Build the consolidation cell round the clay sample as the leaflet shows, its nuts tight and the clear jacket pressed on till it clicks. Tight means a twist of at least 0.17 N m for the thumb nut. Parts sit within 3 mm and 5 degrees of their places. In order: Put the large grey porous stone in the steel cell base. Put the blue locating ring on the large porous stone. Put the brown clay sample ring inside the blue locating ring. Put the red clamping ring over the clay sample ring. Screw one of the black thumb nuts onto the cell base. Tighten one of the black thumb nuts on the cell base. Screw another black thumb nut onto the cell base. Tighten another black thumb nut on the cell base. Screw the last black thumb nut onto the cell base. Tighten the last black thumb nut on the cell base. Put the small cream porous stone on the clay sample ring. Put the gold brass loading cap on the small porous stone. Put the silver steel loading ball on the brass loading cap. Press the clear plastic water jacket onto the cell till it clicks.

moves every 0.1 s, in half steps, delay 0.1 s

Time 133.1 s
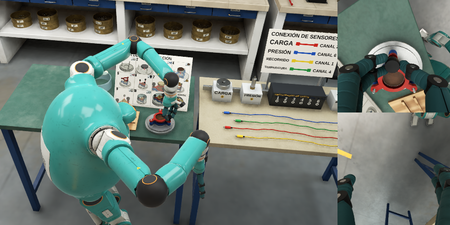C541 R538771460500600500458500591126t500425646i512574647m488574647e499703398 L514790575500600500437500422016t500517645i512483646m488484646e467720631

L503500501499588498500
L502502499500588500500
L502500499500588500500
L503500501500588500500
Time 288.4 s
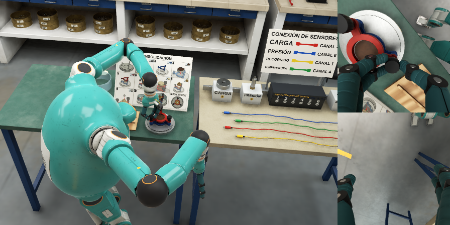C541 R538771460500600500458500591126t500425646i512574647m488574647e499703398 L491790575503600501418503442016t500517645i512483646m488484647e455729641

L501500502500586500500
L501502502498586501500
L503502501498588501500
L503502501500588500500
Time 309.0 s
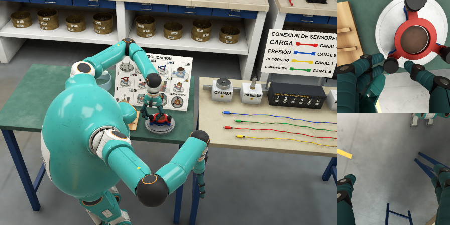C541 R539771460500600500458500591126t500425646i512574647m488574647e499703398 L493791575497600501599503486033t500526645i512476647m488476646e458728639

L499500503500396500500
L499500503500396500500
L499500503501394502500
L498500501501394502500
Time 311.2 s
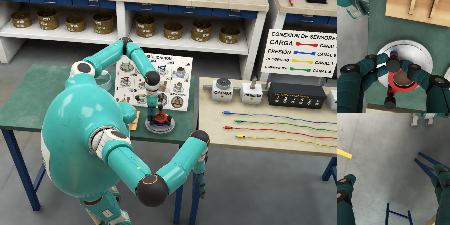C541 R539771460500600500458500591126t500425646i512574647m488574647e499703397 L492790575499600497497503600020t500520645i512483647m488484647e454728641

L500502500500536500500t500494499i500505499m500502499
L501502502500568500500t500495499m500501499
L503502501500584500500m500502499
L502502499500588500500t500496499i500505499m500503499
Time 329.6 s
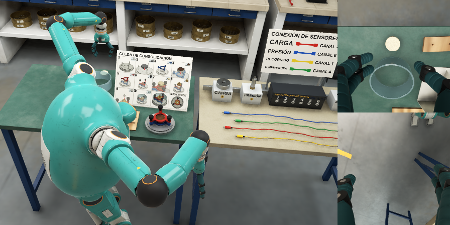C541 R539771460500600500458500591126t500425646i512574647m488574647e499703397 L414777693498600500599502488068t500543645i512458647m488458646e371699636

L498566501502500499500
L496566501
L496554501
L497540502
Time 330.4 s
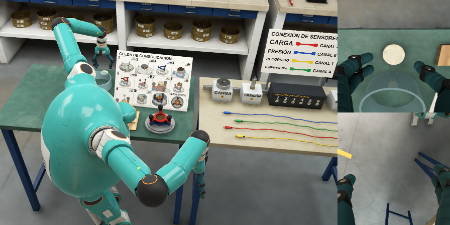C541 R539771460500600500458500591126t500425646i512574647m488574647e499703397 L412797694498600500599502488068t500543645i512458647m488458646e375703640

hold
hold
hold
L500512500t500497500i500502500m500502500
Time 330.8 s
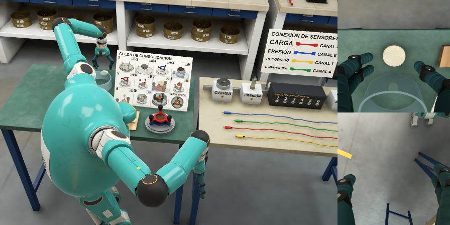C541 R539771460500600500458500591126t500425646i512574647m488574647e499703397 L412798694498600500599502487068t500543645i512458647m488458646e376704641

L500524500t500489500i500508500m500508500
L501530497t500497500i500502500m500502500
L501526497t500487499i500510499m500510499
L501520497t500503500i500499500m500499500
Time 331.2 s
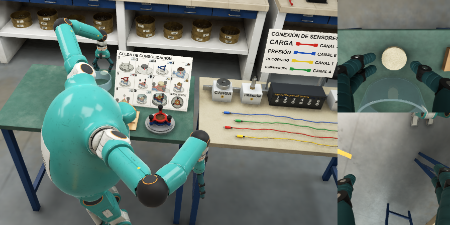C541 R539771460500600500458500591126t500425646i512574647m488574647e499703397 L412803694498600500599502487058t500537645i512462647m488462646e377705642

L500514500i500499500
L500510500
L498506501
L498504501
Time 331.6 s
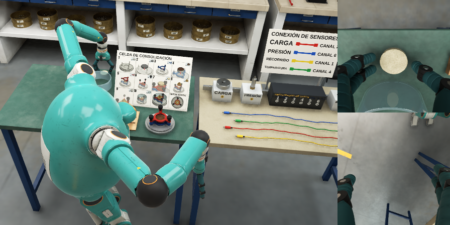C541 R539771460500600500458500591126t500425646i512574647m488574647e499703397 L412806694498600500599502488059t500539645i512462646m488462646e378706643

L500504500
hold
L500500500
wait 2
L500502500
L500504500
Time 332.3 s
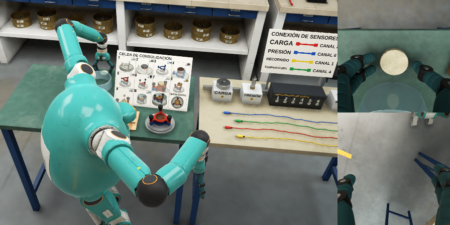C541 R539771460500600500458500591126t500425646i512574647m488574647e499703397 L412806694498600500599502487060t500539645i512462646m488462646e378706643

L500504500
hold
hold
Lt500496500i500504500m500504500
Lt500495500i500505500m500505500
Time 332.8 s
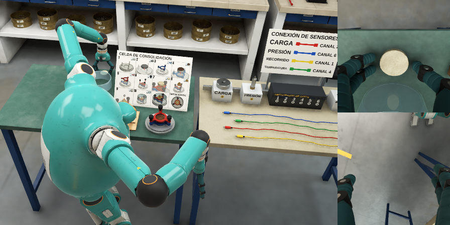C541 R539771460500600500458500591126t500425646i512574647m488574647e499703397 L412807694498600500599502488060t500539645i512462646m488462646e379706643

hold
Lt500495500i500505500m500505500
Lt500496500i500505500m500505500
Lt500496500i500505500m500505500
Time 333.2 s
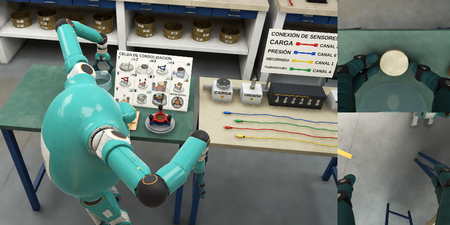C541 R539771460500600500458500591126t500425646i512574647m488574647e499703397 L412807694498600500599502487049t500534645i512467647m488467646e379706643

Lt500496500i500505500m500505500
Lt500496500i500505500m500505500
Lt500501500i500501500m500500501
Lt500496499i500503499m500503499
Lt500492498i500506498m500506498
Lt500488498i500508498m500508498
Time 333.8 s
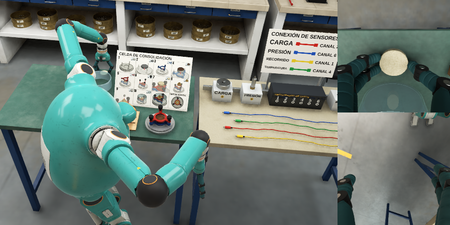C541 R539771460500600500458500591126t500425646i512574647m488574647e499703397 L412807694498600500599502488043t500532645i512471647m488471647e379706643

hold
Lt500489498i500508499m500508499
L500496500m500508498
L500490500i500509498
L500486500
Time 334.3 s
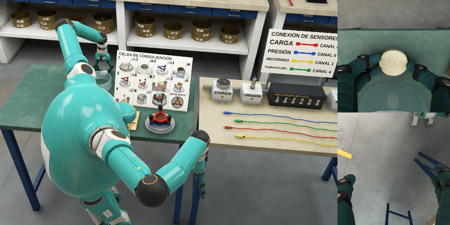C541 R539771460500600500458500591126t500425646i512574647m488574647e499703397 L412806694498600500599502487041t500530645i512472647m488472647e378706643

L500484500
L497486499
L498486501
L500486500
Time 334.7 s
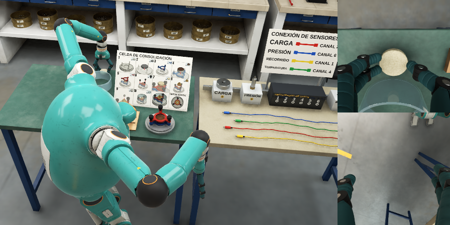C541 R539771460500600500458500591126t500425646i512574647m488574647e499703397 L412803694498600500599502488041t500530645i512472646m488472646e377705642

L502486499
hold
hold
hold
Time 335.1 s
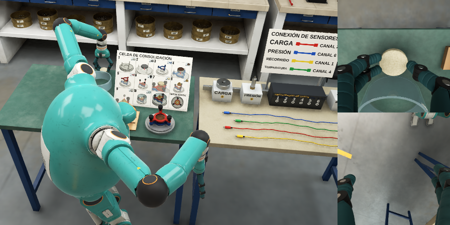C541 R539771460500600500458500591126t500425646i512574647m488574647e499703397 L412801694498600500599502487041t500530645i512472646m488472646e376704641

L499480498
L501462497
L503454498
L503454498
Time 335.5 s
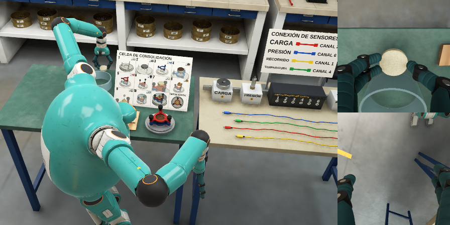C541 R539771460500600500458500591126t500425646i512574647m488574647e499703397 L412796694498600501599502488041t500530645i512472646m488472646e375703640

L503454498
L505454497
L507444495e485498489
L507434495
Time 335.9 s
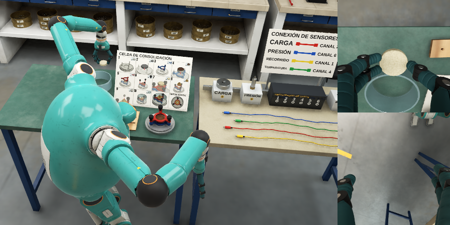C541 R539771460500600500458500591126t500425646i512574647m488574647e499703397 L413785693498600501599502487041t500530645i512472646m488472646e372701637

L505432494
L503432493
L503432493
L507434493
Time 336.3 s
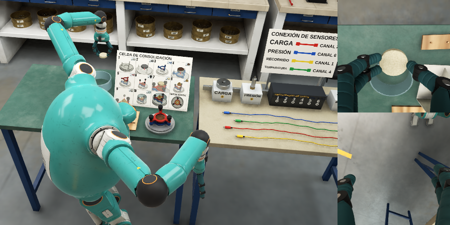C541 R539771460500600500458500591126t500425646i512574647m488574647e499703398 L414770692498600501599502487041t500530645i512472646m488472646e369699634

L515442483
L523450474
L527454469
L527456469t500488497
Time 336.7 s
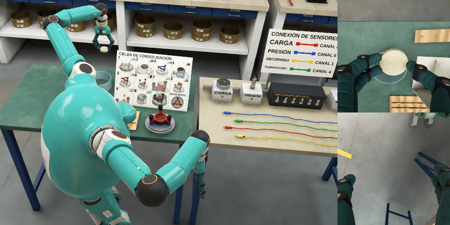C541 R539771460500600500458500591126t500425646i512574647m488574647e499703398 L418758687498600501599502487032t500525644i512476645m488476645e367698633

L527456472t500493498i500506499m500506499
L498502501500500500500t500502502i500499502m500499502
Lt500501503i500501502m500501502
Lt500501503i500501502m500501502
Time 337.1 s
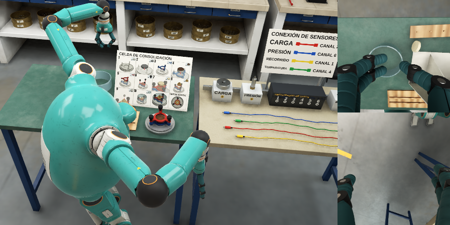C541 R539771460500600500458500591126t500425646i512574647m488574647e499703398 L420754685498600501599502488022t500519643i512481645m488480645e367697632

Lt500498501i500503501m500503501
Lt500496500i500504500m500504500
Lt500495500i500505500m500505500
Lt500495500i500505500m500505500
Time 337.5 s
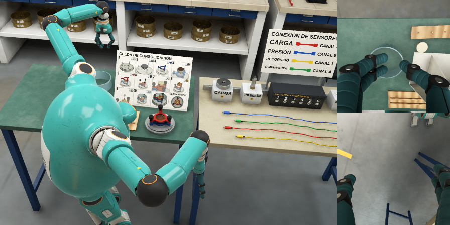C541 R539771460500600500458500591126t500425646i512574647m488574647e499703398 L420754685498600501599502488018t500518645i512483647m488483647e367697632

Lt500495500i500505500m500505500
Lt500495500i500505500m500505500
Lt500495500i500505500m500505500
Lt500495500i500505500m500505500
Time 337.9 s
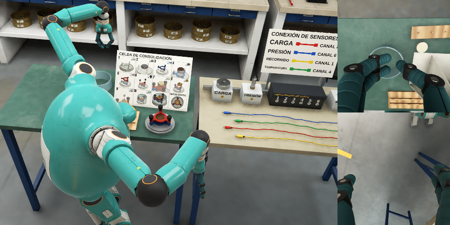C541 R539771460500600500458500591126t500425646i512574647m488574647e499703398 L420754685498600501599502488006t500512645i512489647m488488647e367697632

Lt500500501i500499500m500499500
L518514497497500499500t500512500i500489500m500489500
L542530493493500500500t500521500i500480500m500480500
L556542490491500501500t500527500i500474500m500474500
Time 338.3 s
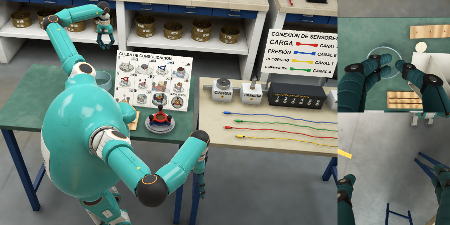C541 R538771460500600500458500591126t500425646i512574647m488574647e499703398 L422757684498600499599501487011t500514646i512486647m488486647e368697633

L562544491491500501500t500522500i500477500m500478500
L559542491489500502500
L556542490489500502500
L549546490
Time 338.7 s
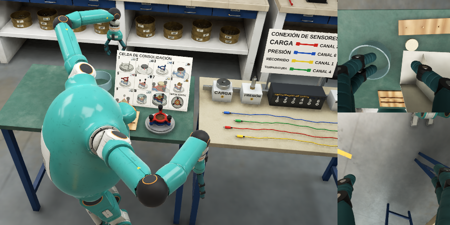C541 R539771460500600500458500591126t500425646i512574647m488574647e499703398 L435766682497600492599502487060t500539646i512462647m488462647e377701640

L539550490
L533552487t500501500
L531552486
L531552486
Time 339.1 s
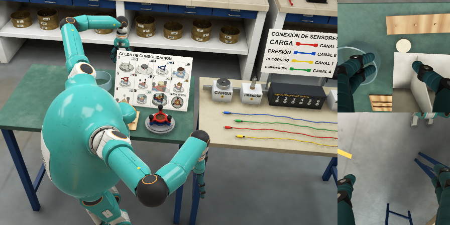C541 R539771460500600500458500591126t500425646i512574647m488574647e499703398 L444777679496599490599502487062t500540646i512460647m488461647e384705645

L531554486
L524552489
L512550492
L502544496
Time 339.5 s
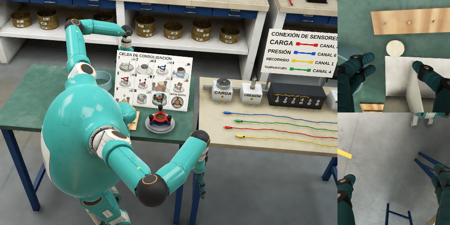C541 R539771460500600500458500591126t500425646i512574647m488574647e499703398 L450788677496599490599502487063t500541646i512460647m488461647e389709647

L499534496
L501524497
L502518499
L500514500
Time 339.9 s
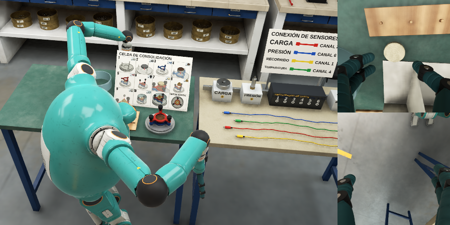C541 R539771460500600500458500591126t500425646i512574647m488574647e499703398 L450795676497599490599502487063t500541646i512460647m488461647e390711648

L498510501
hold
hold
L501514497t500498500i500502500m500501500
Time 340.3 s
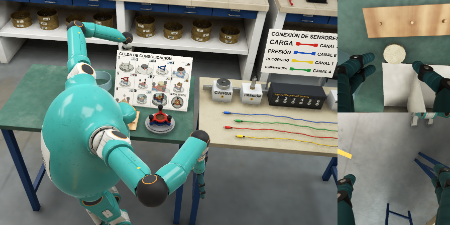C541 R539771460500600500458500591126t500425646i512574647m488574647e499703398 L450797676496599490599502487063t500541646i512460647m488461647e391711649

L501528497t500497500m500502500
L499532496t500493499i500505499m500505499
L501528494t500497500i500502500m500502500
L501524494t500501500i500501500m500499500
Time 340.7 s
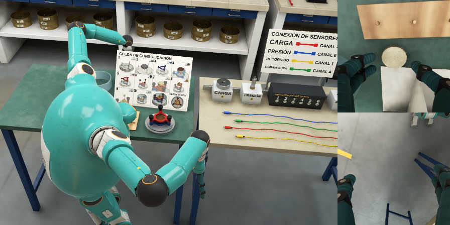C541 R539771460500600500458500591126t500425646i512574647m488574647e499703398 L450803675496599490599502487056t500536645i512463646m488464646e392713649

L502516499i500499500m500498500
L501510502i500499500
L501508502
hold
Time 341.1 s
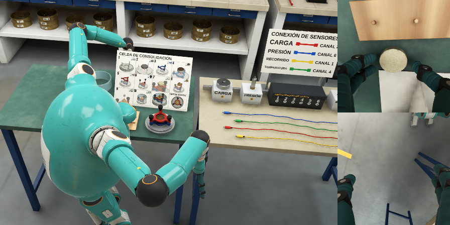C541 R539771460500600500458500591126t500425646i512574647m488574647e499703398 L450806675496599490599502487059t500538646i512463646m488462646e393714650

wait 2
L500502500
hold
L498504501
L497504499
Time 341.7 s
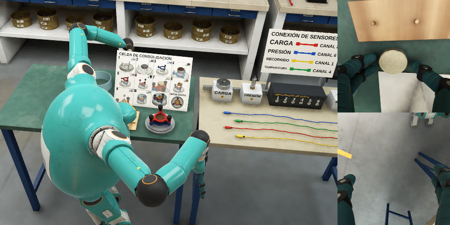C541 R539771460500600500458500591126t500425646i512574647m488574647e499703398 L450807675496599490599502487059t500538646i512463646m488462646e393715650

L499504498
L500504500
L500504500
L500500500
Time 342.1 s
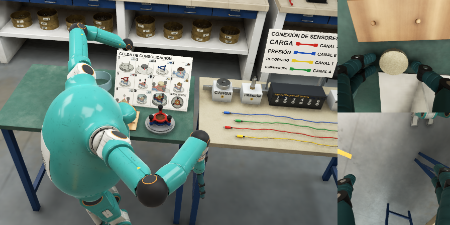C541 R539771460500600500458500591126t500425646i512574647m488574647e499703398 L450807675497599490599502487059t500538646i512463646m488462646e393715650

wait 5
Lt500498500i500502500m500502500
Lt500495500i500505500m500505500
hold
Lt500495500i500505500m500505500
Lt500495500i500505500m500505500
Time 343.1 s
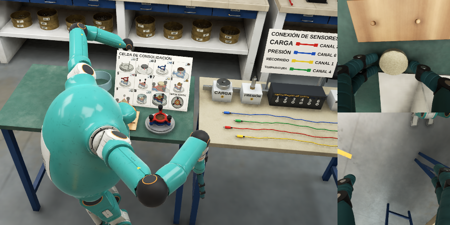C541 R539771460500600500458500591126t500425646i512574647m488574647e499703398 L450807675497599490599502487051t500535646i512467646m488466646e393715650

Lt500495500i500505500m500505500
Lt500495500i500505500m500505500
Lt500499500i500501500m500505500
Li500499500m500501500
Lt500496499i500503500m500501500
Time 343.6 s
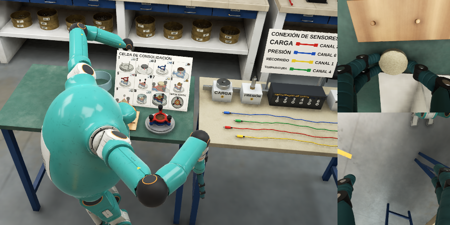C541 R539771460500600500458500591126t500425646i512574647m488574647e499703398 L450807675497599490599502487044t500532646i512470647m488471647e393715650

L500502500t500494498i500504499m500502499
hold
Lt500495499m500503499
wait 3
L498502501
L496502501
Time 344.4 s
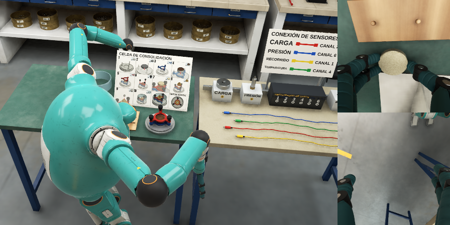C541 R539771460500600500458500591126t500425646i512574647m488574647e499703398 L450807675496599490599502487043t500530645i512470646m488471646e393715650

L491502501502502499500
L488502504503502498500
L486502505504500499500
L486502505504500499500
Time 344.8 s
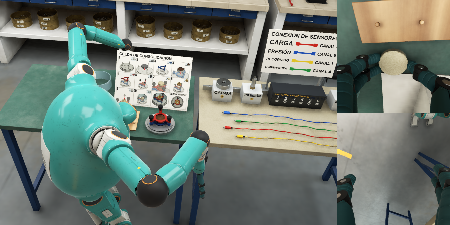C541 R539771460500600500458500591126t500425646i512574647m488574647e499703398 L448807676497600492599501487043t500531645i512470646m488471646e392714649

L483502504504500499500
L483502504504500499500
L485502506504500499500
L486502505504500499500
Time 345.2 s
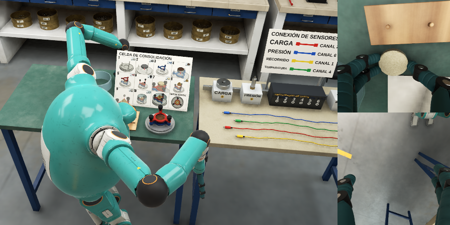C541 R539771460500600500458500591126t500425646i512574647m488574647e499703398 L445807677498600496599501487043t500531645i512470646m488471646e389712648

L486502505504500499500
L486502505504500499500
L488502504
L492502503502500499500
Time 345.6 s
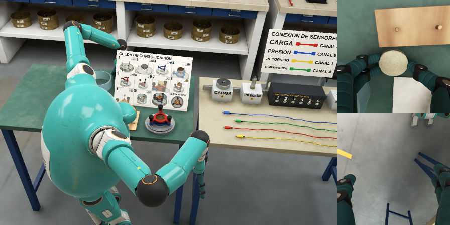C541 R539771460500600500458500591126t500425646i512574647m488574647e499703398 L442808678499600499599501487043t500531645i512470646m488471646e387711647

L496502501
hold
L498502501
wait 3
L500502500501500502500t500493499i500505500m500504500
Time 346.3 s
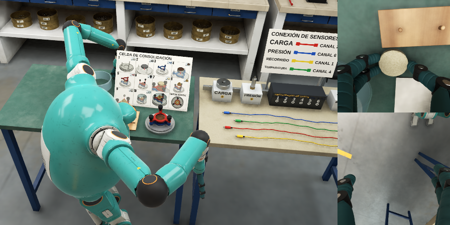C541 R539771460500600500458500591126t500425646i512574647m488574647e499703398 L441808678499600499599501486043t500531645i512470646m488471646e386710647

L500502500502500503500
L500502500502500503500
Li500506499
hold
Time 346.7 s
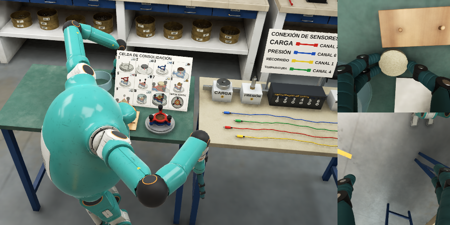C541 R539771460500600500458500591126t500425646i512574647m488574647e499703398 L441807678498600501599502487042t500530645i512471647m488471646e386710647

hold
L498504501
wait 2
L500498500
L498496501
L501494502
L503490501
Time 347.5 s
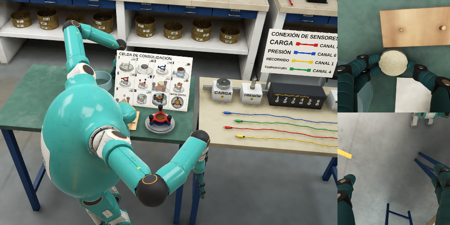C541 R539771460500600500458500591126t500425646i512574647m488574647e499703398 L441807678498600500599503487042t500530646i512471647m488471647e386710647

L502490499
L502490499
hold
hold
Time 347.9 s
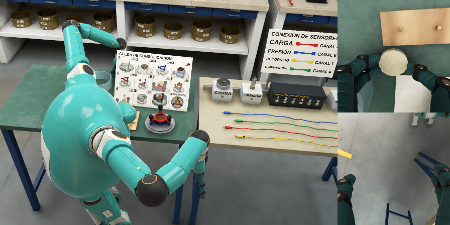C541 R539771460500600500458500591126t500425646i512574647m488574647e499703398 L441805678498600501599502487042t500530646i512471647m488471647e386710647

L500500500
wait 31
L500496500
L498490501
L498486501
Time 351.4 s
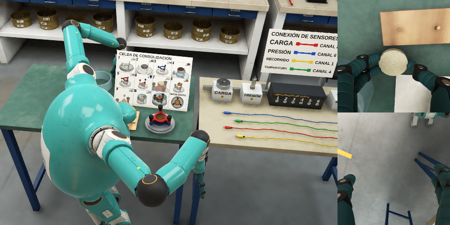C541 R539771460500600500458500591126t500425646i512574647m488574647e499703398 L441804678498600501599503487042t500530646i512471647m488471647e386709647

L500482500
L498476501
L497472502
L498470501
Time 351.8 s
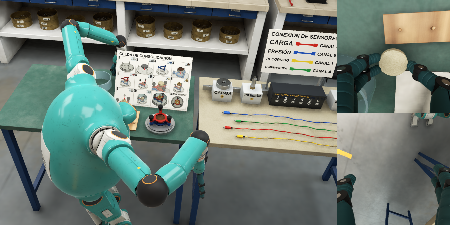C541 R539771460500600500458500591126t500425646i512574647m488574647e499703398 L441800678498600501599502487042t500530646i512471647m488471647e384708646

L498468501m500505499
L499466503
L499468503
L498472501
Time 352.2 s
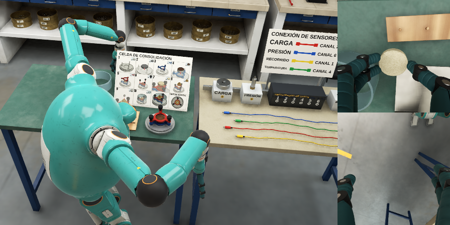C541 R539771460500600500458500591126t500425646i512574647m488574647e499703398 L441793679498600501599502486042t500530646i512471647m488471647e382706644

L498476501
L498480501
L498484501
L498490501
